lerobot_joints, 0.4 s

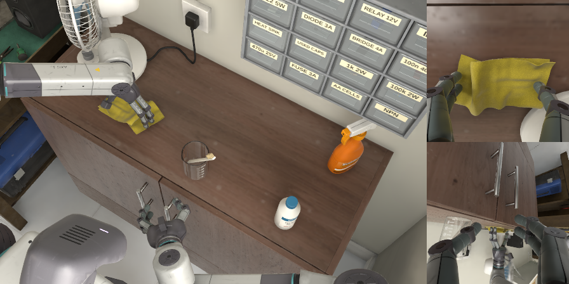R joints 90 25 -123 134 -6 -66 -4, 406 111 826, 57 59 -57, -77 63 -13, 55, tips 0 -37 145, 12 36 146, -12 36 147. L joints 119 60 -120 106 94 -73 -50, 602 363 816, -1 -1 -100, 5 100 -1, 122, tips 0 70 145, 12 -68 146, -12 -69 146. Torso joints 170. Camera 118 -215 1950, 41 25 -88, 53 -85 1
{"right_j1.pos": 90.1, "right_j2.pos": 25.1, "right_j3.pos": -122.9, "right_j4.pos": 134.4, "right_j5.pos": -5.6, "right_j6.pos": -66.5, "right_j7.pos": -3.8, "right_grip.pos": 44, "right_thumb_x.pos": 0.0, "right_thumb_y.pos": -36.7, "right_thumb_z.pos": 145.4, "right_index_x.pos": 11.5, "right_index_y.pos": 35.7, "right_index_z.pos": 146.5, "right_middle_x.pos": -11.5, "right_middle_y.pos": 35.8, "right_middle_z.pos": 146.6, "left_j1.pos": 119.3, "left_j2.pos": 60.0, "left_j3.pos": -120.1, "left_j4.pos": 106.2, "left_j5.pos": 93.9, "left_j6.pos": -72.6, "left_j7.pos": -49.6, "left_grip.pos": 96, "left_thumb_x.pos": 0.0, "left_thumb_y.pos": 70.1, "left_thumb_z.pos": 144.8, "left_index_x.pos": 11.5, "left_index_y.pos": -67.8, "left_index_z.pos": 146.4, "left_middle_x.pos": -11.5, "left_middle_y.pos": -69.2, "left_middle_z.pos": 146.2, "t1.pos": 169.9}

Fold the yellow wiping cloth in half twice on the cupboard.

{"right_j1.pos": 90.1, "right_j2.pos": 25.1, "right_j3.pos": -122.9, "right_j4.pos": 134.4, "right_j5.pos": -5.6, "right_j6.pos": -66.5, "right_j7.pos": -3.8, "right_grip.pos": 44, "right_thumb_x.pos": 0.0, "right_thumb_y.pos": -37.0, "right_thumb_z.pos": 145.5, "right_index_x.pos": 11.5, "right_index_y.pos": 36.3, "right_index_z.pos": 146.5, "right_middle_x.pos": -11.5, "right_middle_y.pos": 36.4, "right_middle_z.pos": 146.5, "left_j1.pos": 119.2, "left_j2.pos": 59.5, "left_j3.pos": -119.9, "left_j4.pos": 106.6, "left_j5.pos": 93.7, "left_j6.pos": -72.7, "left_j7.pos": -48.7, "left_grip.pos": 100, "left_thumb_x.pos": 0.0, "left_thumb_y.pos": 74.9, "left_thumb_z.pos": 145.1, "left_index_x.pos": 11.5, "left_index_y.pos": -77.5, "left_index_z.pos": 145.3, "left_middle_x.pos": -11.5, "left_middle_y.pos": -75.1, "left_middle_z.pos": 146.2, "t1.pos": 169.8}
